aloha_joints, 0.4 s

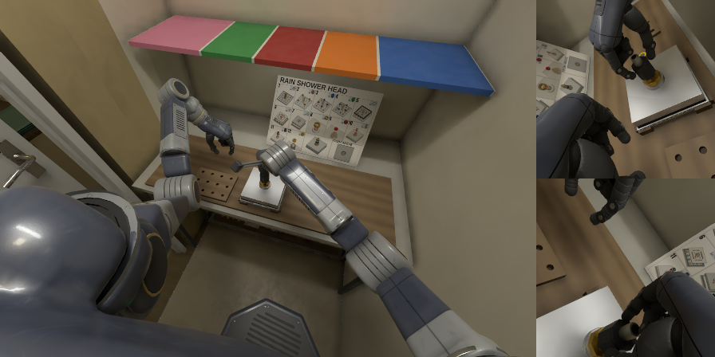R joints -25 52 -44 59 15 -66 30, 513 219 123, 3 1 -100, 82 57 3, 21, tips 17 23 125, 14 73 126, 7 45 70, -10 41 62, -22 40 56. L joints 34 54 -1 53 39 -112 -93, 528 385 155, 0 0 -100, -31 95 0, 20, tips 15 -22 124, 15 -72 125, 6 -43 74, -10 -40 66, -21 -39 60. Torso joints 655. Camera 103 32 689, 56 23 -80, 39 -92 0
[0.597, 0.935, -0.009, 0.918, 0.687, -1.961, -1.615, 0.21, 0.015, -0.022, 0.124, 0.015, -0.072, 0.125, 0.006, -0.043, 0.074, -0.010, -0.040, 0.066, -0.021, -0.039, 0.060, -0.435, 0.911, -0.770, 1.031, 0.263, -1.146, 0.517, 0.21, 0.017, 0.023, 0.125, 0.014, 0.073, 0.126, 0.007, 0.045, 0.070, -0.010, 0.041, 0.062, -0.022, 0.040, 0.056, 0.655]

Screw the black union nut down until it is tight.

[0.597, 0.935, -0.009, 0.917, 0.687, -1.961, -1.616, 0.20, 0.015, -0.022, 0.124, 0.015, -0.071, 0.125, 0.006, -0.043, 0.074, -0.010, -0.040, 0.067, -0.021, -0.039, 0.059, -0.436, 0.911, -0.771, 1.031, 0.263, -1.146, 0.517, 0.09, -0.005, 0.032, 0.124, 0.034, 0.064, 0.125, 0.007, 0.045, 0.069, -0.010, 0.041, 0.062, -0.021, 0.041, 0.056, 0.655]
